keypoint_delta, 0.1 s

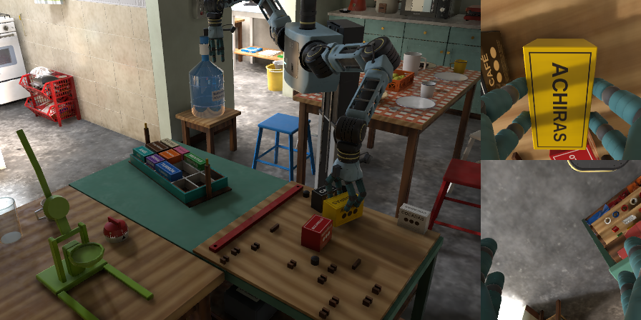R -117 474 1993, 0 100 0, 18 0 -98, 112, tips 19 -66 131, 19 66 131, -19 66 131, -19 -66 131. L 285 685 1092, 0 100 0, 52 0 -85, 50, tips 19 32 130, 19 -34 131, -19 -34 131, -19 33 131. Base. Camera 779, -1 45 89, 100 2 0

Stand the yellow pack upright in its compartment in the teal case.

R500500501 L468459522488499508513500488t500484496i500525493m500524494r500477494 B500500500
